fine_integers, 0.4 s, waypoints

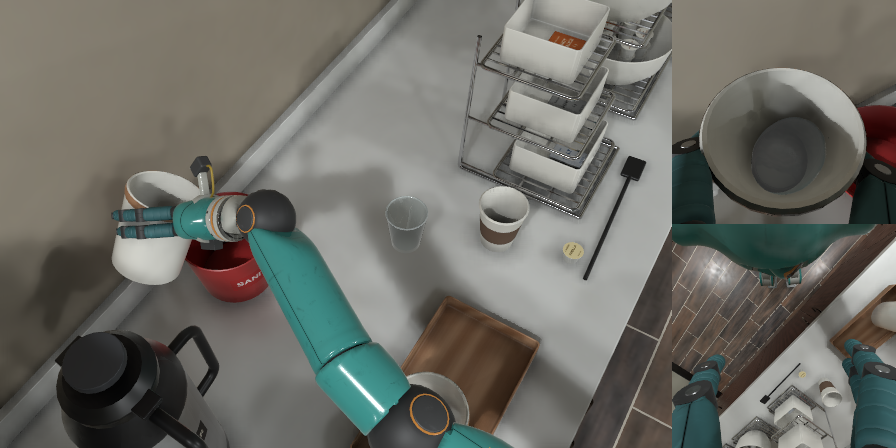R 304 14 370, 0 0 -100, 0 100 0, 126, tips 0 -75 146, 12 74 147, -12 74 147. L 641 747 262, 54 68 -50, 40 -73 -56, 102, tips 0 58 147, 12 -62 149, -12 -59 147. Camera 28 553 1016, 58 -6 -81, -19 -98 -7
30444,1351,37048,24,31408,-11,12610,0,-7487,14559,1152,7361,14675,-1151,7361,14675,64083,74657,26165,-22206,-2160,-9055,10150,0,5798,14651,1151,-6204,14908,-1152,-5921,14694

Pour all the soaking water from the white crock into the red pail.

30373,1275,37057,39,31407,5,12610,0,-7487,14559,1151,7360,14675,-1152,7360,14675,64061,74771,26368,-22054,-2043,-8981,8600,0,2666,14558,1151,-5452,15100,-1151,-2539,14683
